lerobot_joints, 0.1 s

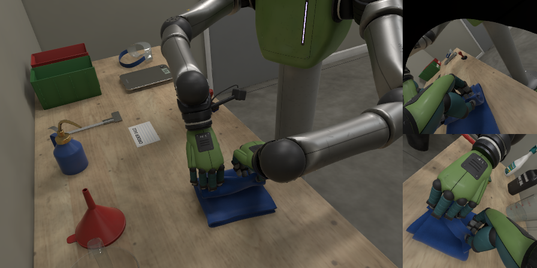R joints 82 -1 -87 55 82 -62 0, 613 130 960, -12 -17 -98, 53 82 -21, 5, tips 15 41 122, 21 61 125, 4 61 125, -12 56 121, -28 57 110. L joints 60 34 -50 63 107 -105 -94, 541 207 960, -12 -18 -98, 53 82 -21, 5, tips 16 -41 123, 21 -61 125, 4 -60 125, -13 -57 123, -27 -57 109. Camera 987 522 1476, -55 -61 -58, -70 71 -9
{"right_j1.pos": 81.5, "right_j2.pos": -1.5, "right_j3.pos": -87.5, "right_j4.pos": 55.4, "right_j5.pos": 81.7, "right_j6.pos": -62.5, "right_j7.pos": -0.1, "right_grip.pos": 5, "right_thumb_x.pos": 15.3, "right_thumb_y.pos": 41.4, "right_thumb_z.pos": 122.5, "right_index_x.pos": 20.6, "right_index_y.pos": 61.2, "right_index_z.pos": 125.4, "right_middle_x.pos": 3.7, "right_middle_y.pos": 60.7, "right_middle_z.pos": 125.0, "right_ring_x.pos": -12.5, "right_ring_y.pos": 56.0, "right_ring_z.pos": 121.3, "right_little_x.pos": -27.8, "right_little_y.pos": 57.3, "right_little_z.pos": 109.5, "left_j1.pos": 59.6, "left_j2.pos": 33.9, "left_j3.pos": -49.7, "left_j4.pos": 63.2, "left_j5.pos": 107.4, "left_j6.pos": -105.3, "left_j7.pos": -94.2, "left_grip.pos": 5, "left_thumb_x.pos": 15.7, "left_thumb_y.pos": -40.6, "left_thumb_z.pos": 122.5, "left_index_x.pos": 20.9, "left_index_y.pos": -60.5, "left_index_z.pos": 125.4, "left_middle_x.pos": 4.2, "left_middle_y.pos": -60.5, "left_middle_z.pos": 124.7, "left_ring_x.pos": -12.6, "left_ring_y.pos": -57.4, "left_ring_z.pos": 122.7, "left_little_x.pos": -27.2, "left_little_y.pos": -57.5, "left_little_z.pos": 109.4}

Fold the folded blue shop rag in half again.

{"right_j1.pos": 80.7, "right_j2.pos": -3.1, "right_j3.pos": -87.5, "right_j4.pos": 52.5, "right_j5.pos": 81.3, "right_j6.pos": -61.7, "right_j7.pos": -1.4, "right_grip.pos": 0, "right_thumb_x.pos": 17.4, "right_thumb_y.pos": 55.6, "right_thumb_z.pos": 116.4, "right_index_x.pos": 20.0, "right_index_y.pos": 50.3, "right_index_z.pos": 121.6, "right_middle_x.pos": 4.1, "right_middle_y.pos": 55.8, "right_middle_z.pos": 123.1, "right_ring_x.pos": -12.5, "right_ring_y.pos": 56.5, "right_ring_z.pos": 121.3, "right_little_x.pos": -27.9, "right_little_y.pos": 57.2, "right_little_z.pos": 109.5, "left_j1.pos": 59.3, "left_j2.pos": 33.6, "left_j3.pos": -49.9, "left_j4.pos": 61.6, "left_j5.pos": 106.7, "left_j6.pos": -105.3, "left_j7.pos": -95.9, "left_grip.pos": 0, "left_thumb_x.pos": 16.6, "left_thumb_y.pos": -55.0, "left_thumb_z.pos": 116.6, "left_index_x.pos": 20.6, "left_index_y.pos": -50.7, "left_index_z.pos": 121.7, "left_middle_x.pos": 4.5, "left_middle_y.pos": -55.6, "left_middle_z.pos": 122.7, "left_ring_x.pos": -12.0, "left_ring_y.pos": -52.7, "left_ring_z.pos": 121.0, "left_little_x.pos": -27.1, "left_little_y.pos": -57.5, "left_little_z.pos": 109.4}
